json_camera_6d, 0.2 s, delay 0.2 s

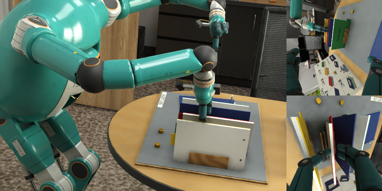R 188 57 1465, 10 67 74, 19 -74 65, 14, tips 0 -17 146, 12 15 147, -12 15 146. L 270 -167 1717, -6 81 -59, -4 59 81, 126, tips 0 90 136, 12 -89 137, -12 -89 137. Base. Camera 1521, 6 -91 -40
{"right": {"position": [0.188, 0.057, 1.465], "rotation": [-0.977, -0.074, 0.199, 0.188, -0.740, 0.646], "gripper": 0.014, "thumb": [0.000, -0.017, 0.146], "index": [0.012, 0.015, 0.147], "middle": [-0.012, 0.015, 0.146]}, "left": {"position": [0.270, -0.167, 1.717], "rotation": [-0.997, -0.077, 0.005, -0.041, 0.588, 0.808], "gripper": 0.126, "thumb": [0.000, 0.090, 0.136], "index": [0.012, -0.089, 0.137], "middle": [-0.012, -0.089, 0.137]}, "base": [0.000, 0.000, 0.000]}

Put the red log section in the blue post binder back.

{"right": {"position": [0.192, 0.067, 1.475], "rotation": [-0.947, 0.100, 0.307, 0.190, -0.596, 0.780], "gripper": 0.013, "thumb": [0.000, -0.014, 0.146], "index": [0.012, 0.013, 0.147], "middle": [-0.012, 0.014, 0.146]}, "left": {"position": [0.270, -0.167, 1.718], "rotation": [-0.997, -0.077, 0.005, -0.041, 0.588, 0.808], "gripper": 0.126, "thumb": [0.000, 0.090, 0.136], "index": [0.012, -0.089, 0.137], "middle": [-0.012, -0.089, 0.137]}, "base": [0.000, 0.000, 0.000]}
